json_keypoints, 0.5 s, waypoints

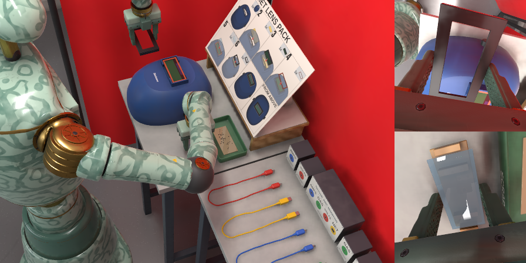R 455 -182 905, 0 0 -100, 97 -26 0, 50. L 493 172 1074, 1 0 -100, 97 -26 1, 66. Base. Camera -110 -893 2249, 36 45 -81, 81 -58 4
{"right": {"points": [455.5, -182.6, 1025.4, 421.1, -173.2, 905.5, 489.0, -191.6, 905.2]}, "left": {"points": [492.0, 172.1, 1194.1, 534.3, 161.1, 1074.3, 451.0, 183.1, 1073.8]}, "base": [0.0, 0.0, 0.000]}

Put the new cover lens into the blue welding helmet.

{"right": {"points": [466.1, -147.5, 1157.4, 432.8, -138.4, 1037.5, 498.3, -156.2, 1037.2]}, "left": {"points": [492.0, 172.2, 1194.1, 529.5, 162.4, 1074.3, 455.7, 181.9, 1073.9]}}
